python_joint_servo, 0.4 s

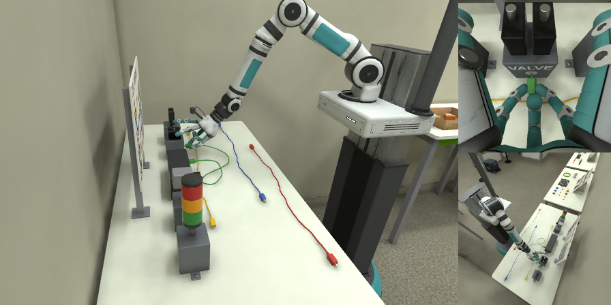R joints 20 52 105 -35 -22 163, 705 -174 53, 69 -2 -73, -60 -58 -55, 83, tips 0 -119 127, 112 -36 129, 6 6 143, 12 -17 93, -17 -8 148. Torso joints 795. Base. Camera 838 958 597, -23 -86 -46, -97 24 5
arm.servo_j([0.347, 0.902, 1.824, -0.619, -0.385, 2.846])
arm.gripper.move(0.083)
arm.move_thumb(0.000, -0.119, 0.127)
arm.move_index(0.112, -0.036, 0.129)
arm.move_middle(0.006, 0.006, 0.143)
arm.move_ring(0.012, -0.017, 0.093)
arm.move_little(-0.017, -0.008, 0.148)
torso.move(0.795)
base.move(0.000, 0.000, 0.000)

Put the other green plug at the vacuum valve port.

arm.servo_j([0.344, 0.907, 1.809, -0.629, -0.376, 2.860])
arm.gripper.move(0.068)
arm.move_thumb(0.000, -0.118, 0.127)
arm.move_index(0.112, -0.036, 0.130)
arm.move_middle(-0.001, 0.000, 0.137)
arm.move_ring(0.012, -0.017, 0.094)
arm.move_little(-0.007, -0.002, 0.142)
